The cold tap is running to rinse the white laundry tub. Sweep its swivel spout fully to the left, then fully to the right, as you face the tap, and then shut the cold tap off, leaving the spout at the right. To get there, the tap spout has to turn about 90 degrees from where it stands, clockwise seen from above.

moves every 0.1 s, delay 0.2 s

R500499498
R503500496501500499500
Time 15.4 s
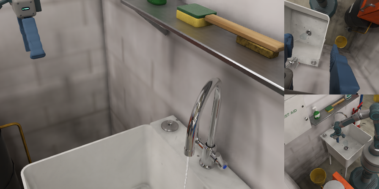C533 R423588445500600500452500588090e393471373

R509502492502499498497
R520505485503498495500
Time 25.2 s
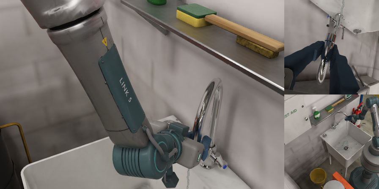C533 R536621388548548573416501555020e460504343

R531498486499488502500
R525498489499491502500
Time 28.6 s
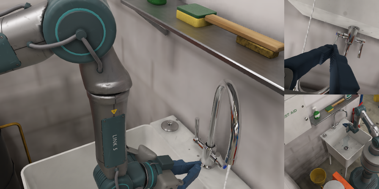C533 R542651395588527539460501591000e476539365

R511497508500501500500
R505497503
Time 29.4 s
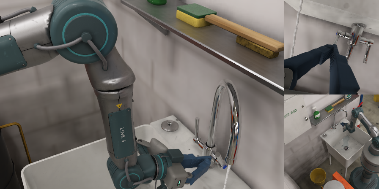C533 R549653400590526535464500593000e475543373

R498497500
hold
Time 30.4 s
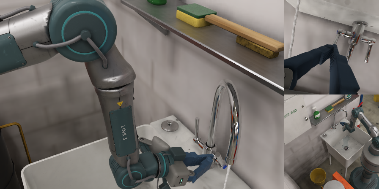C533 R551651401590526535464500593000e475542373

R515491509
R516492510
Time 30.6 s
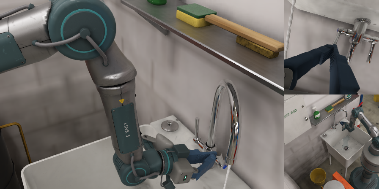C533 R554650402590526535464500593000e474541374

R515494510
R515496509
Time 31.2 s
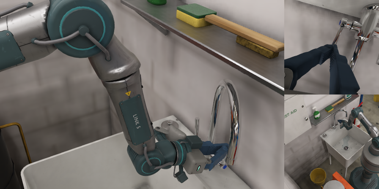C533 R562647407590526535464500593000e474541375

hold
R500497503
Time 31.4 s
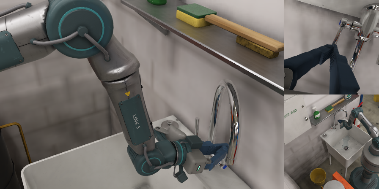C533 R562647407590526535464500593000e474541375

R493495501
R479492497
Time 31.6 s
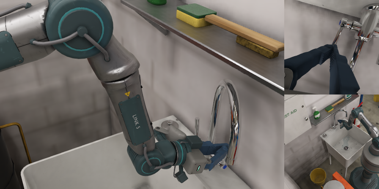C533 R562647407590526535464500593000e474541375

R465488491500500500540
R457486488500500500540
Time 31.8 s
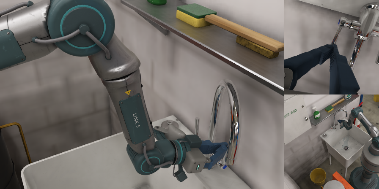C533 R561646407590526535464500593000e474540375

R456487489500500500540
R458488490500500499540
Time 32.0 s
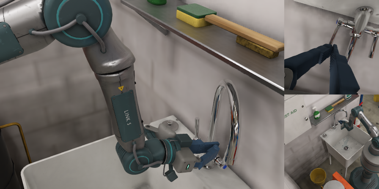C533 R553644405590526535464500593010e472536375

R462489491500500499540
R471491492500500500535
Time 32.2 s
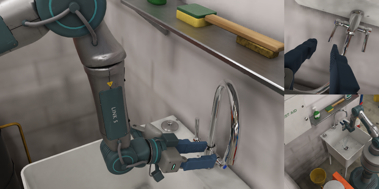C533 R543641403590526535464500593045e471532375

R480494495
R490497498
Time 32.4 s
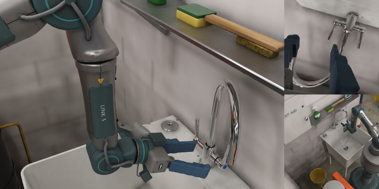C533 R536639401590526535464500593088e469529376

hold
hold
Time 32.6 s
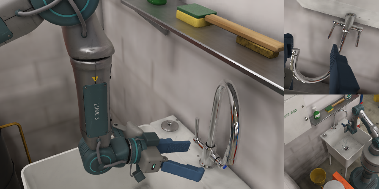C533 R533639400590526535464500593090e469528376

hold
hold
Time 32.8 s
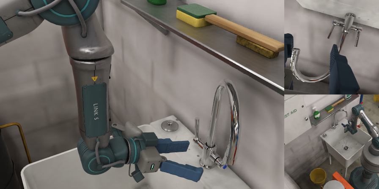C533 R533639400590526535464500593090e468528376

hold
hold
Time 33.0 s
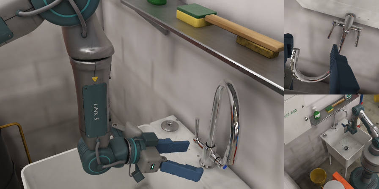C533 R533639400590526535464500593090e468528376

hold
hold
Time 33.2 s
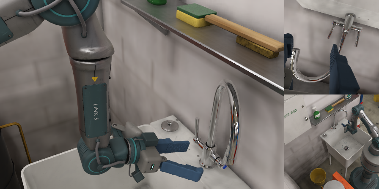C533 R533639400590526535464500593090e468528376

hold
hold
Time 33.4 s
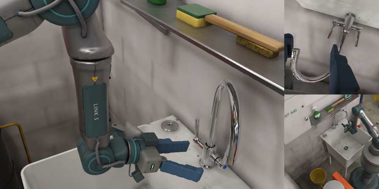C533 R533639400590526535464500593090e468528376

hold
hold
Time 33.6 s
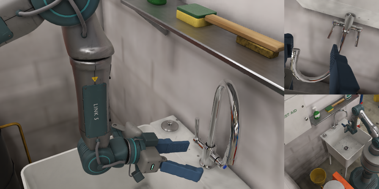C533 R533639400590526535464500593090e468528376

hold
hold
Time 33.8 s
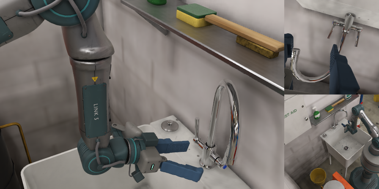C533 R533639400590526535464500593090e468528376

hold
hold
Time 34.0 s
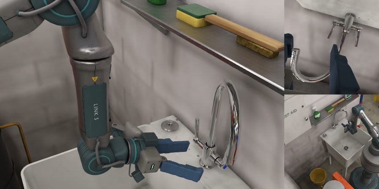C533 R533639400590526535464500593090e468528376

hold
hold
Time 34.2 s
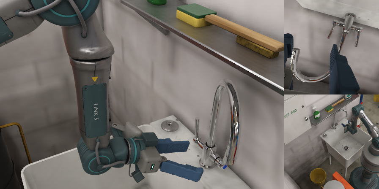C533 R533639400590526535464500593090e468528376

done
